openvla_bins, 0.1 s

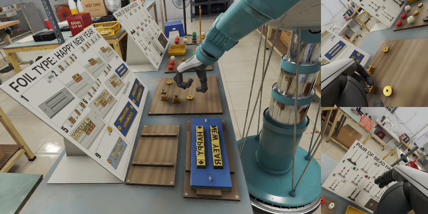R 85 -501 813, 13 82 56, -92 -12 38, 96, tips 15 -12 123, 21 106 124, 4 106 125. L 100 -51 654, 13 82 56, 83 22 -51, 20, tips 16 -23 106, 17 -72 108, 6 -43 74. Base. Camera 379, -13 -82 -56

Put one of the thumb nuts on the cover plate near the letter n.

128 128 128 128 128 128 255 128 128 128 128 128 128 128 128 128 128 126 131 128 130 129 53 128 128 128 128 128 128 128 128 128 128 128 128
